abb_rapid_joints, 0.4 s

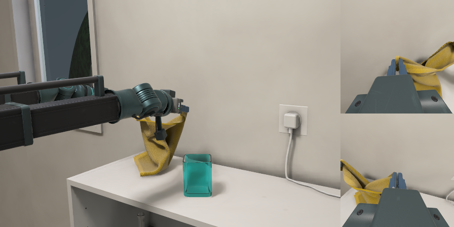R joints -40 184 188 49 -23 -51, 765 521 1149, 51 82 -26, 85 -53 0, 3. L joints 48 69 69 47 -27 -50, 610 680 1138, 84 45 -31, 47 -88 0, 8. Torso joints 723. Camera 606 -622 1362, 10 98 -19, 99 -11 -3
T_ROB_R: MoveAbsJ [-39.9,183.5,188.0,49.1,-23.5,-51.4], vmax, fine, tool0;
T_ROB_R: g_MoveTo 3.3;
T_ROB_L: MoveAbsJ [48.3,69.4,69.4,47.0,-26.8,-50.3], vmax, fine, tool0;
T_ROB_L: g_MoveTo 7.6;
Set_torso [723.4];

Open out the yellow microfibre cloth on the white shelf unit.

T_ROB_R: MoveAbsJ [-39.1,201.8,206.2,94.8,-18.1,-94.3], vmax, fine, tool0;
T_ROB_R: g_MoveTo 0.0;
T_ROB_L: MoveAbsJ [49.0,85.4,85.4,83.1,-20.7,-83.4], vmax, fine, tool0;
T_ROB_L: g_MoveTo 0.0;
